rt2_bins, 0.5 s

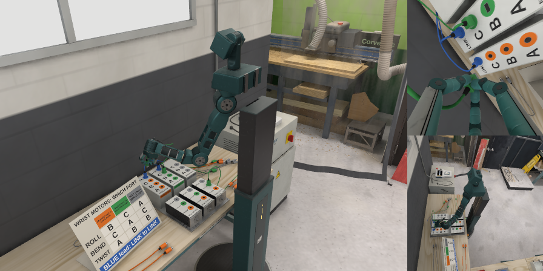R 473 210 239, 44 -3 -90, -38 90 -22, 9, tips 0 -17 151, 0 0 149, -18 10 151. Base. Camera -755 1187 1252, 56 -68 -48, -78 -63 -2

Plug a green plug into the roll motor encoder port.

0 122 136 126 127 127 134 255 129 125 130 120 124 121 128 134 132 128 128 128
